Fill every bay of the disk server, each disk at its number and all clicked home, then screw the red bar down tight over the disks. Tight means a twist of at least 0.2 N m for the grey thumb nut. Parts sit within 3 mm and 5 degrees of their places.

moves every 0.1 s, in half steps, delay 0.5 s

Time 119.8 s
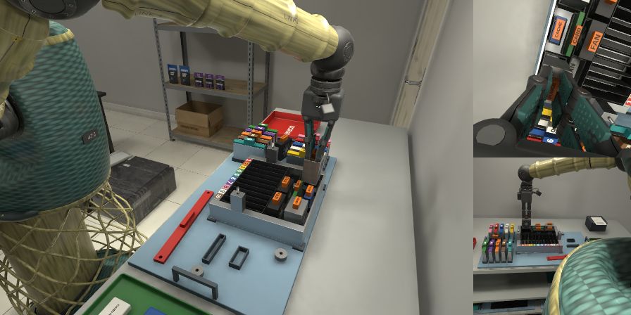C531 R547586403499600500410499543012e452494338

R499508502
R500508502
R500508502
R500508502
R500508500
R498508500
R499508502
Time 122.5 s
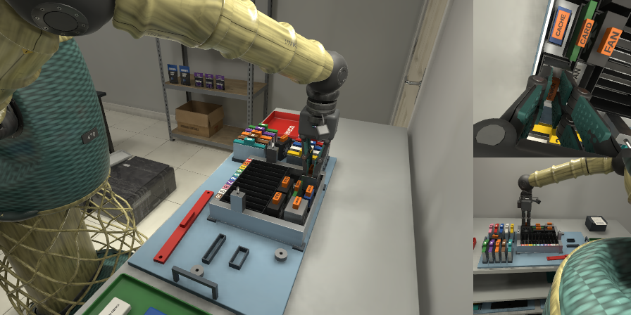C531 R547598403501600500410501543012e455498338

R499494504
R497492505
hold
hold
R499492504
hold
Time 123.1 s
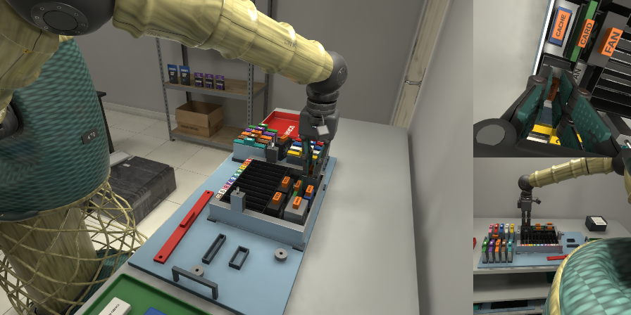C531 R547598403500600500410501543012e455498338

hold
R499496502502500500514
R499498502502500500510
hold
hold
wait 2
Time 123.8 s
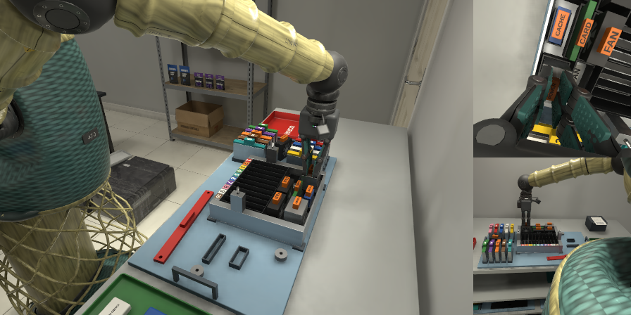C531 R547598403500600499410500543012e455497339

hold
hold
R500482500
R501464504e494492500
R499450513500502500500
R496450526500504500500
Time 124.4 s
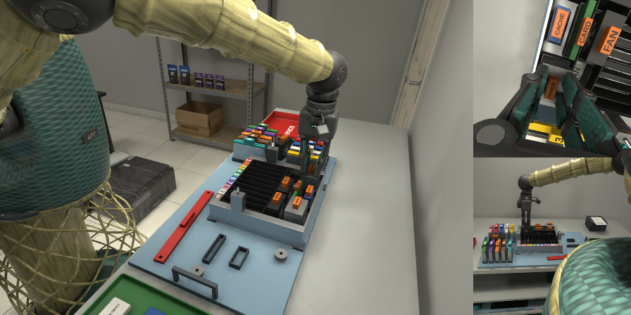C531 R546597404500600500410500543022e454498338

R493464553500506500500
R485482580498510500500e510484549
R482494593498512500500
R481500596500510500500
R477500597500510500500
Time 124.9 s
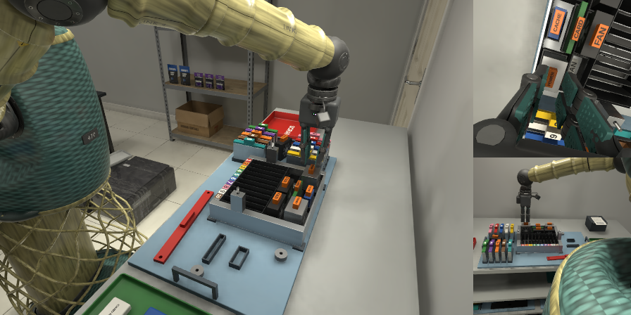C531 R546589405500600500410500544022e453495339

R475500597500512500500e511490561
R476502595502512500500
R479504590502512500500
R485520572500510500500
R491538554500508500500
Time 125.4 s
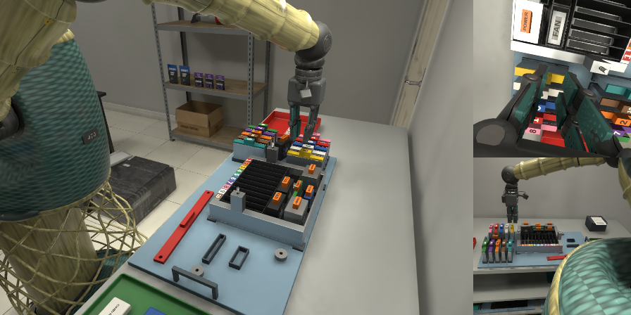C531 R542586428500600499414500552022e455490352

R495550530502506500500
R498550509502504500500e516524504
R500542498
R503532497
R502518500
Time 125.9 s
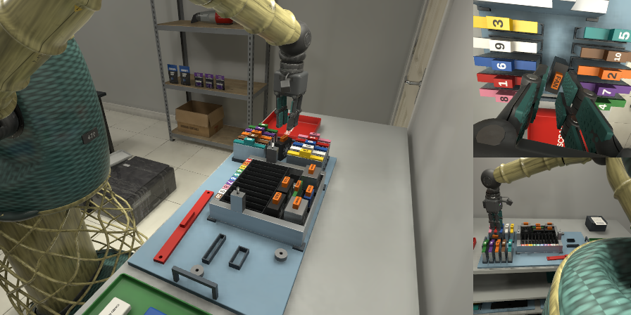C531 R536589451500600499420501560022e458488370

hold
hold
R498500500500500500478
R500500500
hold
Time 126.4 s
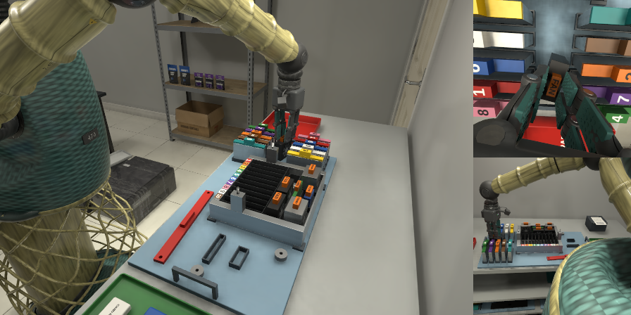C531 R537600454500600500422500562022e461493373

hold
hold
hold
R498482500
R498464500
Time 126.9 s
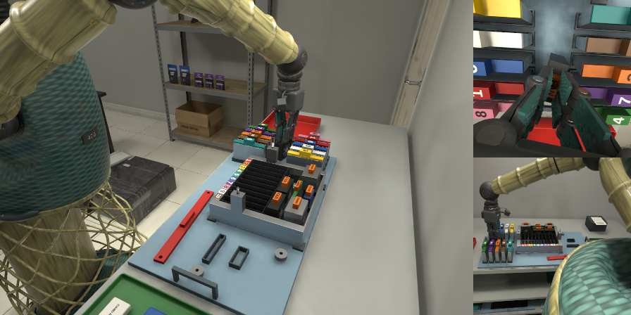C531 R537601453500600500422500562012e462493373

R498446500
R500434502e484476494
R500420502e482474494
R500416500500502500500e479470497
R498432499500514500500e480472501
R497454497500526502500
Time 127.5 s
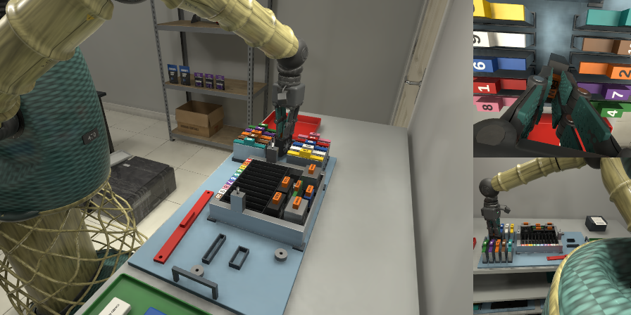C531 R536596453500600500422500562012e460492373

R500470492500532502500
R501478487498534500500
R499484486498536500500
R498486484500536500500
R499492480500536500500
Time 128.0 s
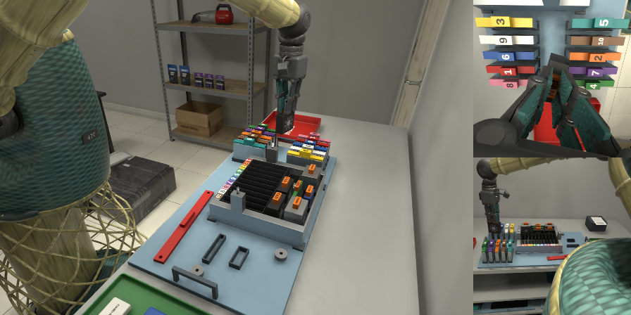C531 R536576453500600500427500568012e455484372

R500494475500536500500e486484495
R500496477500536500500e488486495
R500498477500538500500e487484499
R499498478500538500500e486484503
R499500478498536500500e484486504
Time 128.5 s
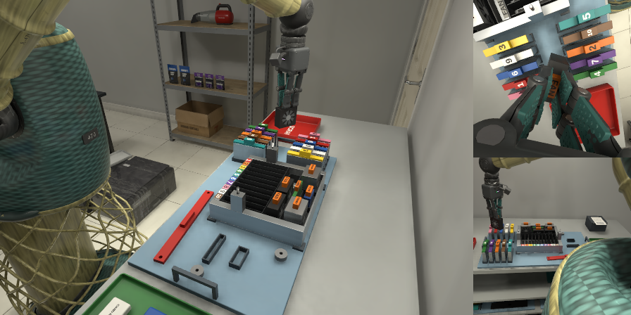C531 R536571449500600500453500589012e450478374

R499500478500536500500
R500498475500536498500
R498496476500536500500
R499498478498536500500
R501500479500536500500
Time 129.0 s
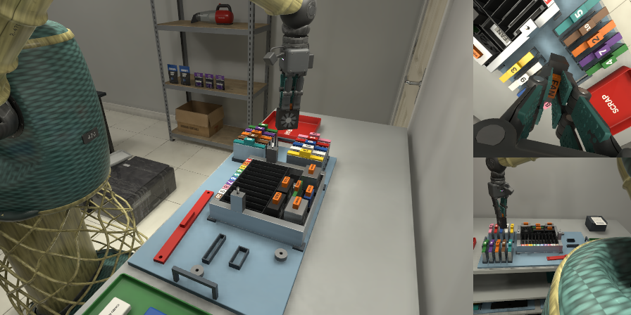C531 R536571443500600500487500599012e447473373

R501500479500536500500e490488502
R498500476500536500500e490490502
R498500476500536500500e487488505
R499498478500536500500e487488507
R499496478498538500500e488486509
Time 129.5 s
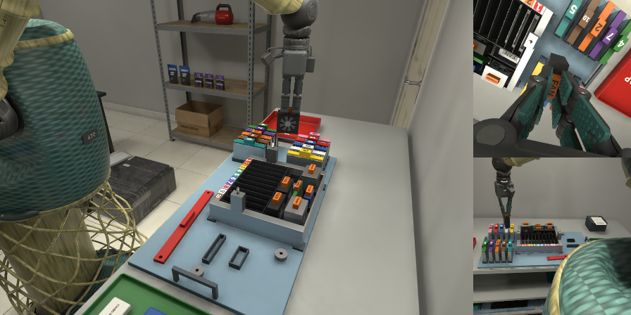C531 R536571436500600500522500597012e443469375

R499498478498536500500e488488509
R500500475500536500500e486488510
R500498477500536500500e486488512
R499498478500536500500e488488511
R499500478500536500500e488490511
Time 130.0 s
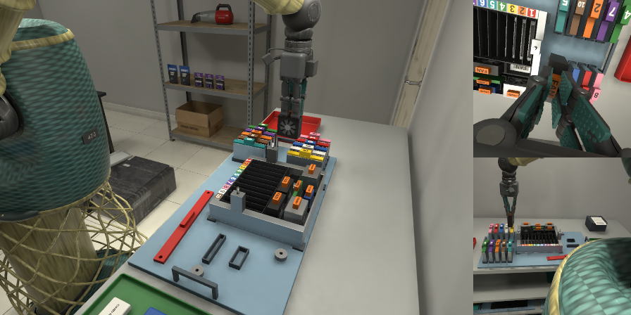C531 R536571430500600500554500584012e439466376

R499500478500536500500e488490511
R500500475498536499500e489490513
R500498477500538498500
R500500477500536500500
R500500475500536500500
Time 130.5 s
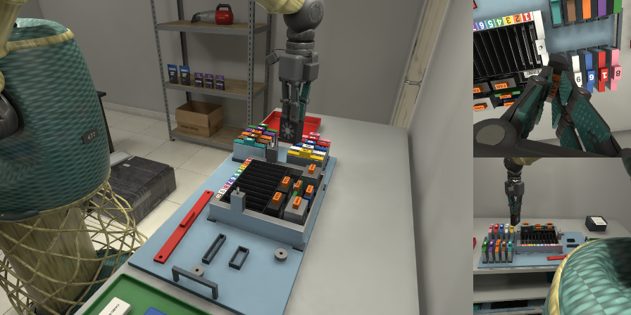C531 R536571423500600500580500560012e436463379

R499500478500536500500
R499498480500536500500
R499500480500536500500
R499504478500536500500
R499506478498536500500
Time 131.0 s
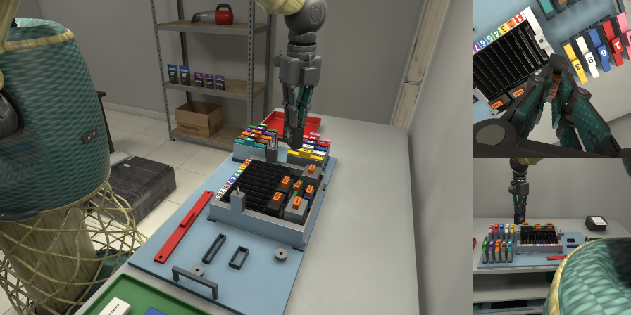C531 R536571417500600500596500529012e433460382

R499508480498536500500e497498513
R498512484500536500500
R499516486500536500500
R499524488500534500500
R501532496500526498500
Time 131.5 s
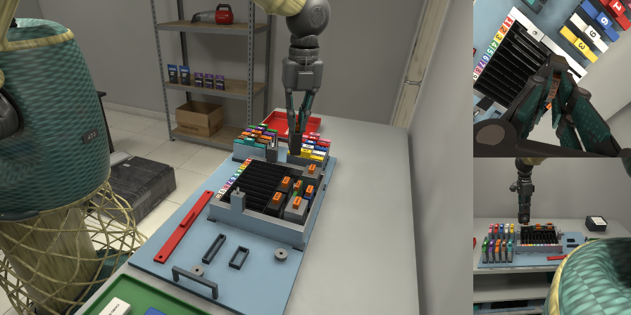C531 R535572411500600500600500493012e431459387

R501542498500516498500
R500548500
R500544502
R499532502
R498514500
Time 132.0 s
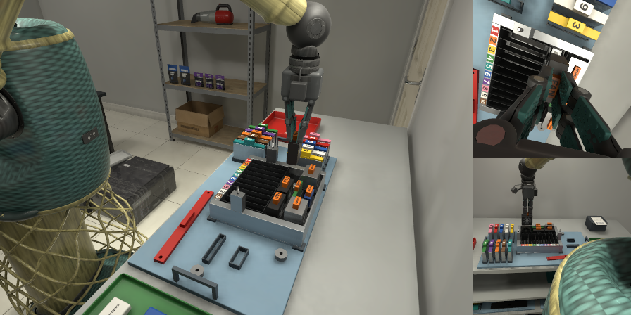C531 R535577407500600500592500461012e432459392

hold
hold
R500500500
hold
R500504500500500502500
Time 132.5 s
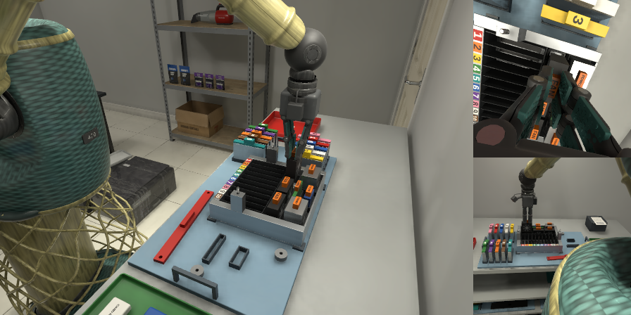C531 R535588407500600500590500457012e436463394

R502508500
R502510500
R500510502
R498508500
R500508500
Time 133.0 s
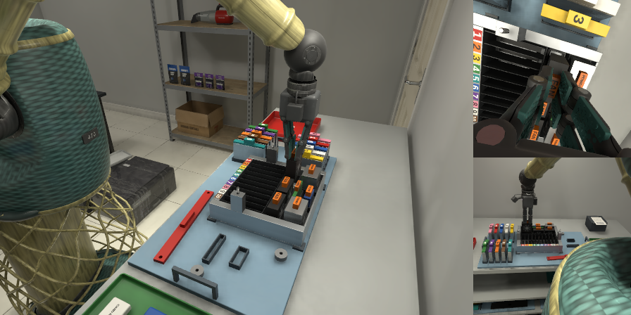C531 R535588407500600500590500457012e437463394

R500510500
R500512500e506506490
R500510500e506506490
R500508500e505504497
R498508500e504504501
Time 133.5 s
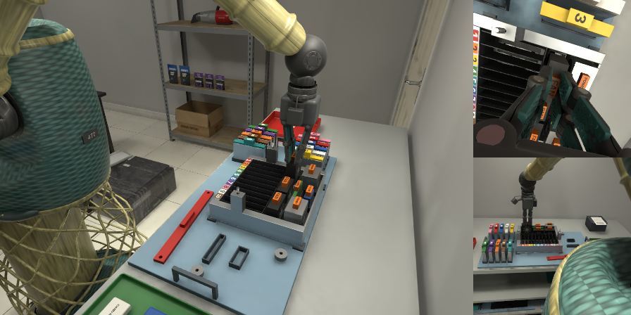C531 R536591406500600500590500457012e438464394

R498512500500500500500e504504501
R500510500e506504500
R500510498e506504500
R500512498
R500514500
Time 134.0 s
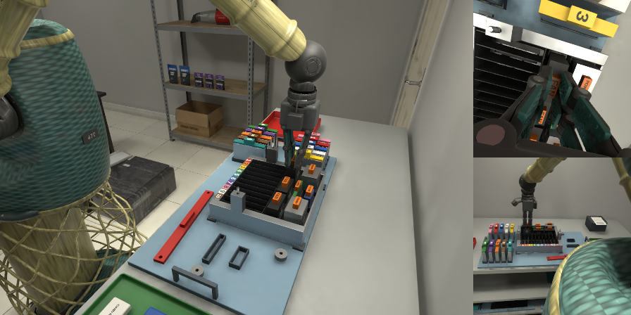C531 R536594406500600500590500457012e439465393

R500512500
R500512500
R500514500
R500518500
R500520500
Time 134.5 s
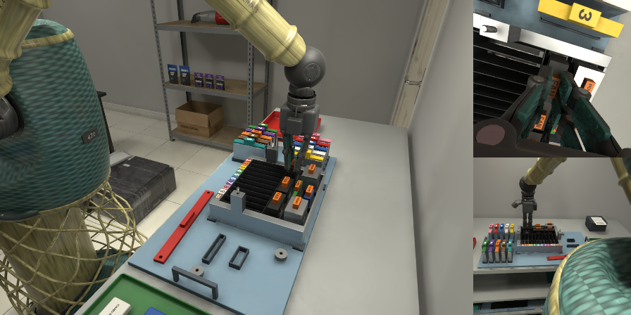C531 R536596406500600501591501457012e440466393

R498518500
R500518500
R500518500
hold
hold
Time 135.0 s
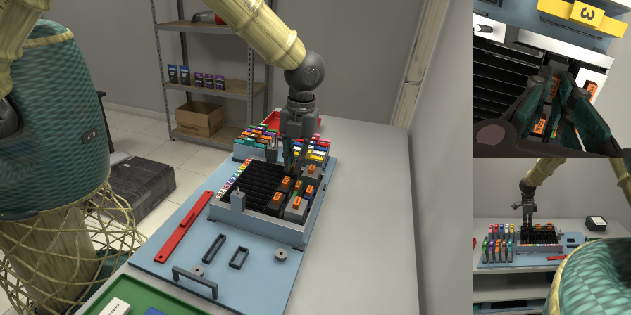C531 R536599407500600501590501457012e442468393

R500506498
R501496498
R500492500
R500492500
hold
hold
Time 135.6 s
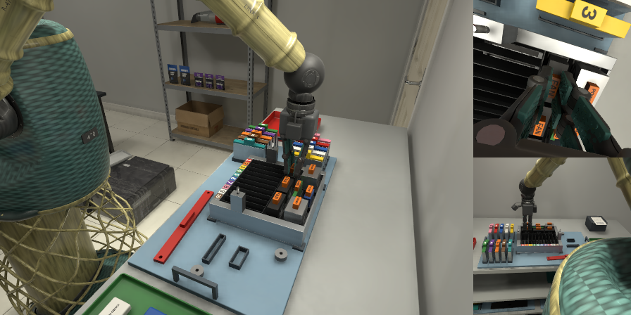C531 R536599407500600500590500457012e442468394

R500496500500500500514
R500498500500500500508
R500500500
hold
hold
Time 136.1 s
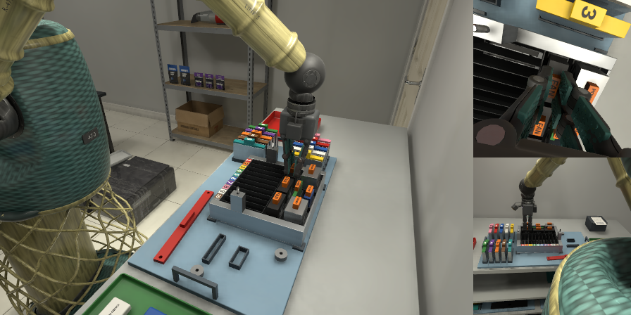C531 R536599407499600500591501457012e442468394

hold
hold
hold
hold
R498486500
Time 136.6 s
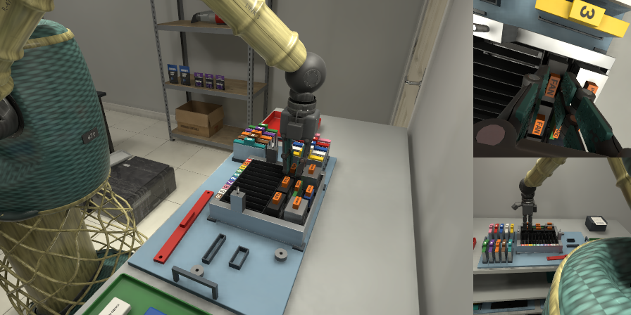C531 R536599406499600500590501457020e442468394

R499468502500500500524
R504452507
R508450516
R521464536498500500500e499502521
R533486556496500501500e517520518
R536504561496500501500e530530511
R532514552e533532500
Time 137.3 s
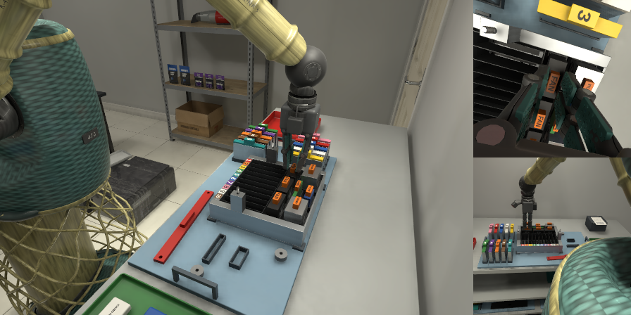C531 R536594407499600500591501457026e440466394

R520528532e532530486
R510540514e526526489
R503538503500500500500e518518498
R499528502e510512500
R498514500
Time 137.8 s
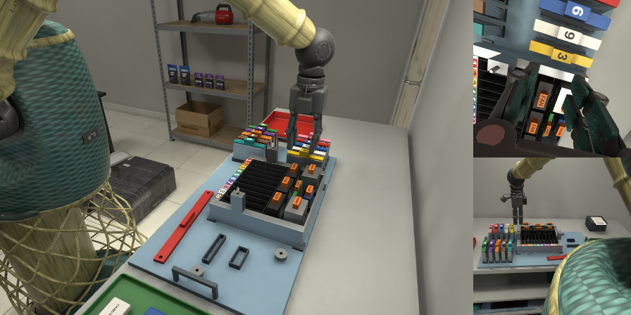C531 R543589419499600498591501457044e442469398

hold
hold
R500500502500500500460
R500500502500500500460
R500500500500500500460
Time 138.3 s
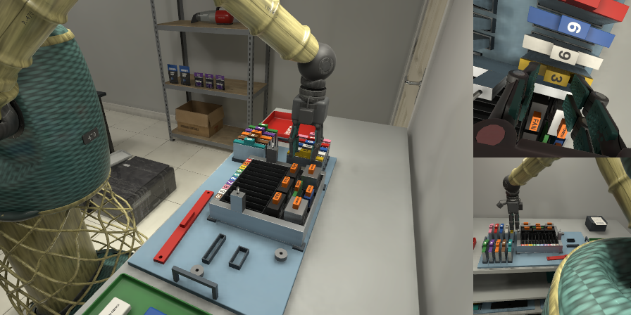C531 R545597422498600498591501458044e448475396

R498500500500500500471
hold
hold
hold
hold
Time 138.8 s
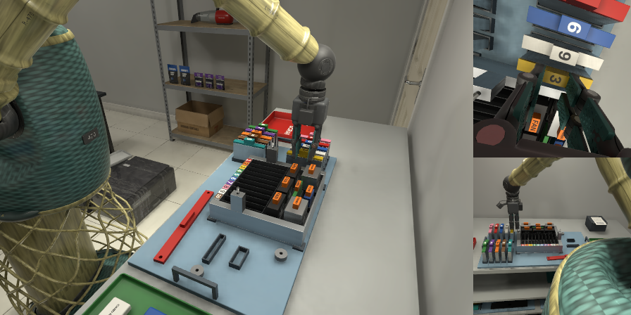C531 R545598422498600498591501458029e448475396

R502486500
R502470500
R502454500
R500442500
R502432500e478476493
R502426500e477474491
R500416498e473470490
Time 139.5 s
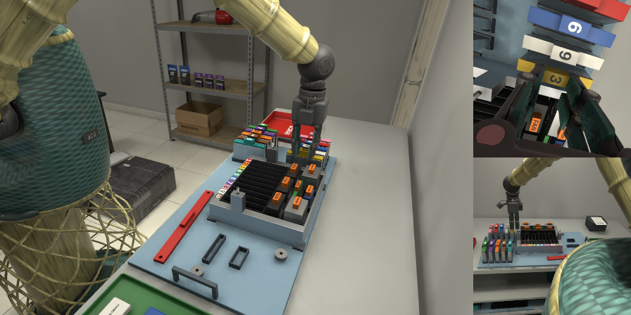C531 R545596422498600498591501458030e447474396

R488414495e467468490
R461432483e452458483
R433458469
R418482463
R417494463500502502500
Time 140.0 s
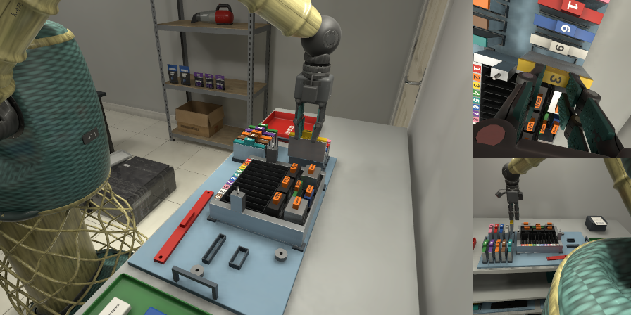C531 R546581422499600498591500457030e443469396

R419502465e445460470
R423508466
R442530473
R465550484500500502500
R488558495
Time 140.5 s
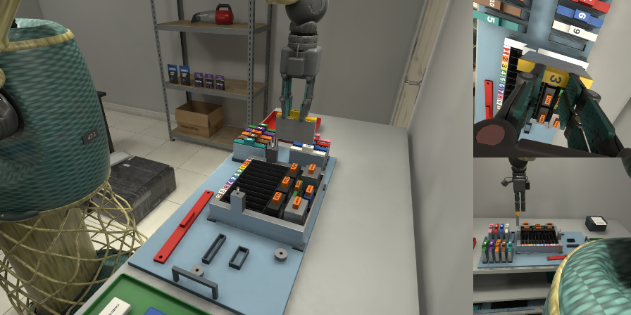C531 R533566416499600498591500458030e428457391

R500550500
R500538500e522516499
R500524500
R500510500
R500502502
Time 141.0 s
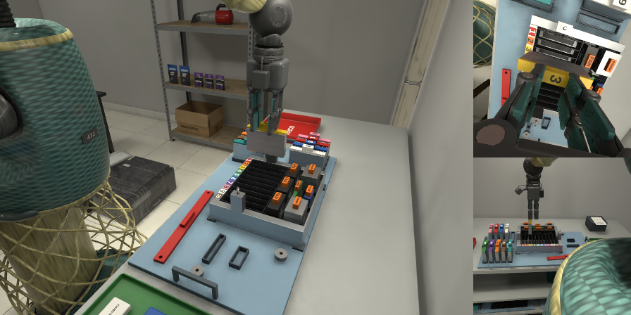C531 R515573408498600498590501457030e419450386

hold
R500498500
hold
R500502500
R500508500
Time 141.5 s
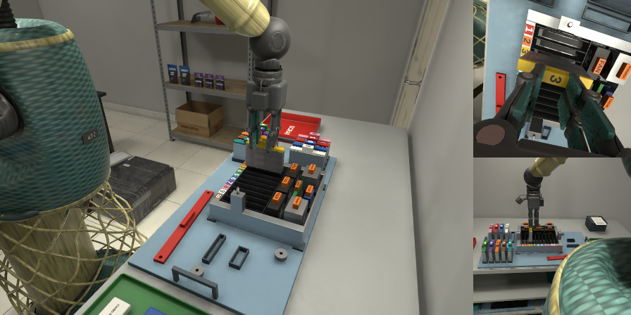C531 R516582408498600498590501457030e423453386

R500510500502498500500
R500508500
R500508500
R500508500
R500510502
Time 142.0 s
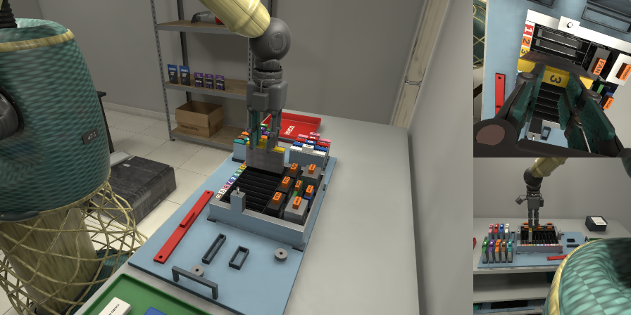C531 R516583408498600498590501457030e423453386

R498510500
R498510500
R500508500
R500510500
R500510500
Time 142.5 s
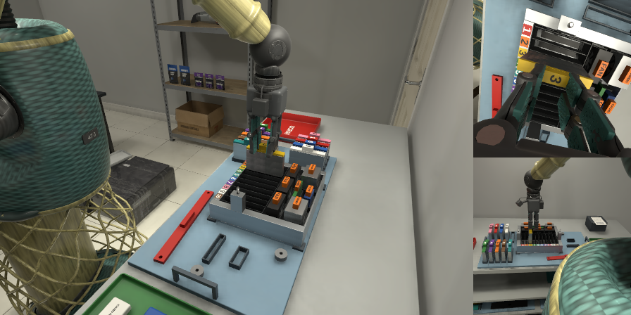C531 R516586408498600499591501458030e425454385

R499510502
R500508502
R500508502500500500500
R500508500
R500508500
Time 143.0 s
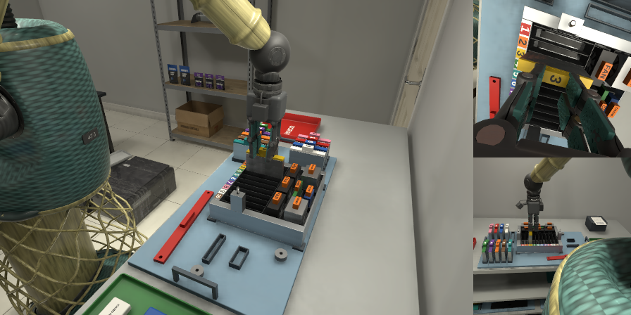C531 R516589408498600499591501458030e426455386

R500508500
R500510500e509506494
R500510500
R500510500
R500508500
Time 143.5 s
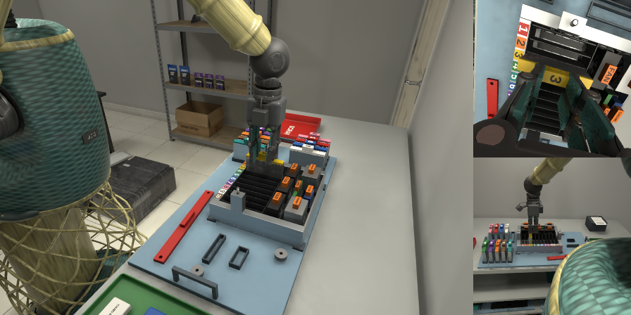C531 R516592408498600499591502458030e428456387

R500508500
R500508500
R500512500
R502516501
R502520501
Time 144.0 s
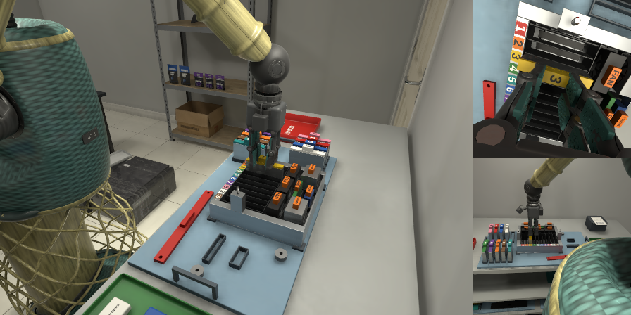C531 R516595408498600499591502458030e430458386

R502524501
hold
hold
R502508500
R502496500
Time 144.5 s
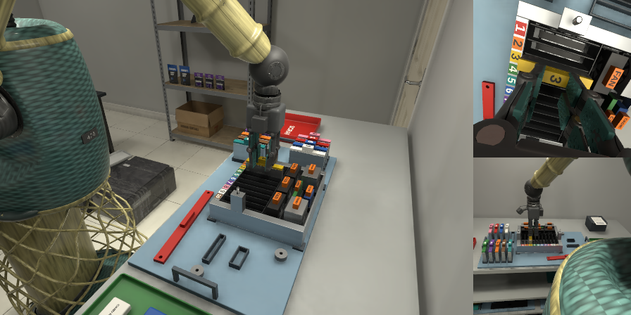C531 R516596408498600499591501458030e431458386

R502492500
hold
hold
R502496500500500502515
R502500500500500502508
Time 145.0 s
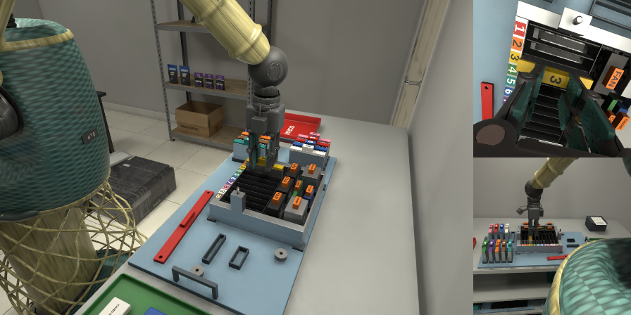C531 R516596408499600500591501458030e430458386

hold
hold
R499500502
hold
hold
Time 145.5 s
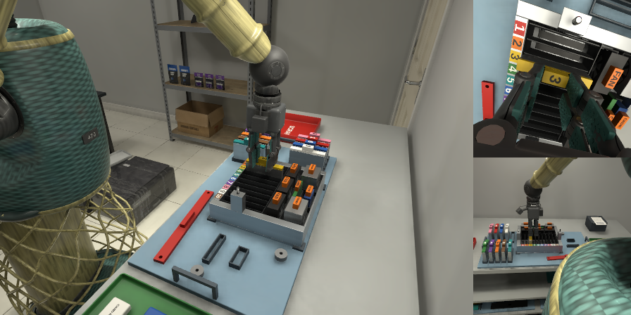C531 R516596408498600498591501458041e430458387

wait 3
R500486500
R500468500500500500506e484488492
R497454505e477482491
R495452514e473482501
R491464537e476484520
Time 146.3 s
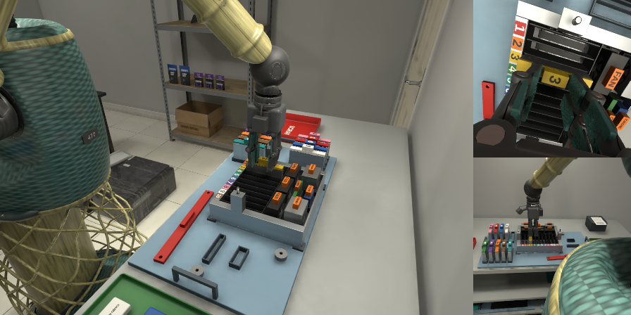C531 R516596408497600499591502458038e431458387

R485482564e483490539
R478492578e485492549
R475498581498500499500e486494551
R472500585
R476504584e494500534
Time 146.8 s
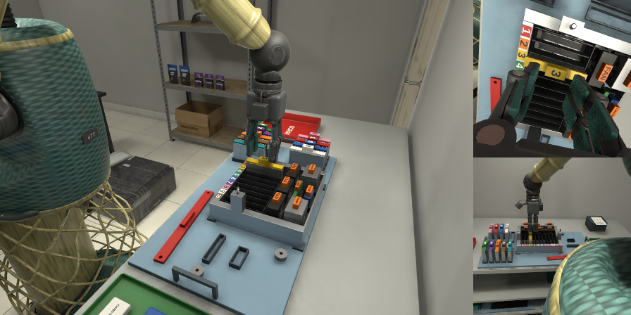C531 R516587409498600499591502458044e426455386

R482522568e513510509
R489540546e523516509
R495548522502500500500e524516513
R498544509e523516509
R499536502e522514497
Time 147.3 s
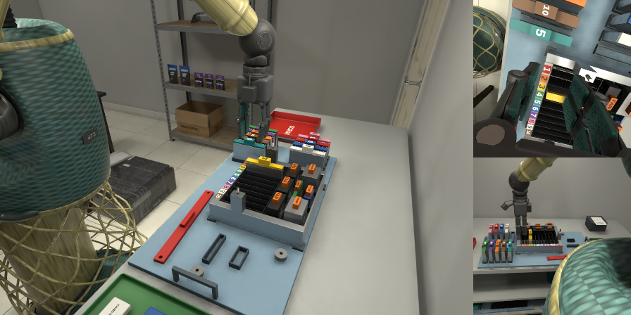C531 R510585429498600497591500458044e421453400

R500526498e518512489
R500514498e510508491
R500504500e503504495
Re500500498
hold
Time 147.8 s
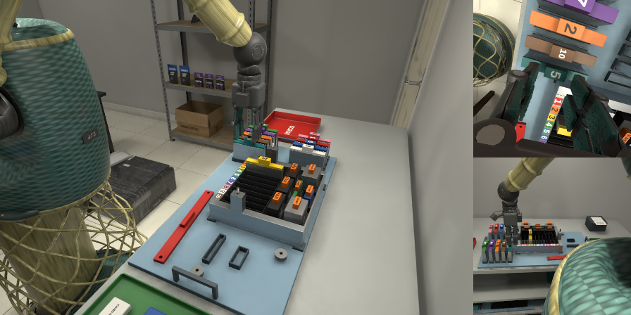C531 R507594441499600498591500458044e426456404

R500500500500500500460
R500500500500500500460
R500500500500500500460
R498500500
hold
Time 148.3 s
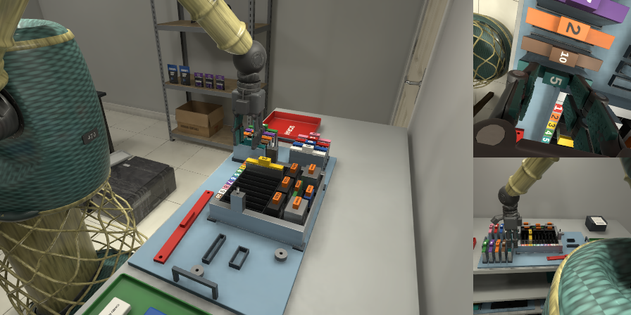C531 R507598441499600498591500458044e429458402

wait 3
R500484500
R502466500
R500448498
R497438497e471476483
R500422498e466474480
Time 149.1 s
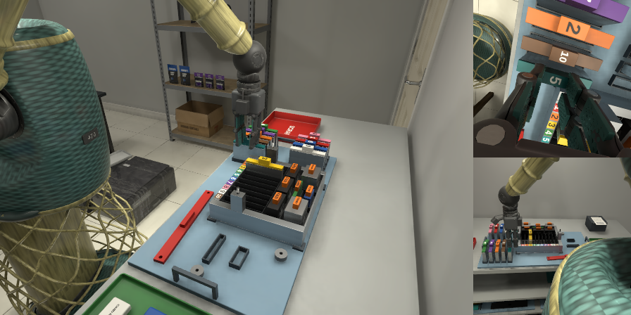C531 R507598440499600498591500458030e429458403

R503412497e462474481
R503408489e461474477
R502416475e466476469
R508446442e477484456
R512478415e492494444
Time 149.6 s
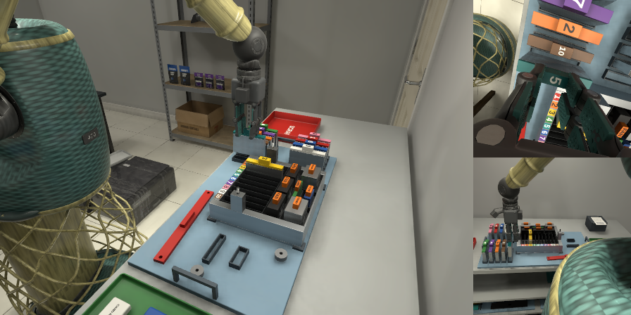C531 R507586440499600498591500458030e422453399

R512496400e497498439
R512498400e498498441
R511498402e498502443
R510504409e501504448
R509526428e511510460
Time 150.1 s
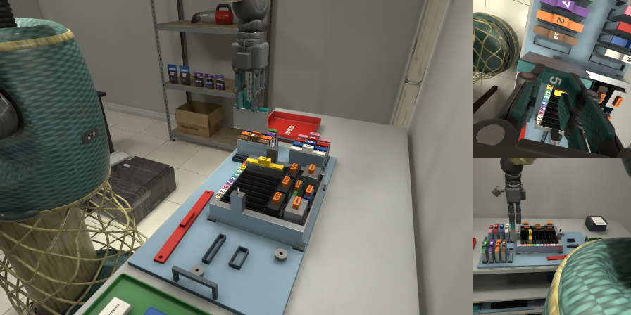C531 R508566433499600498591500458030e414448392

R504548450e521514476
R500556475498502500500e525516494
R500552494
R500542500
R498530500
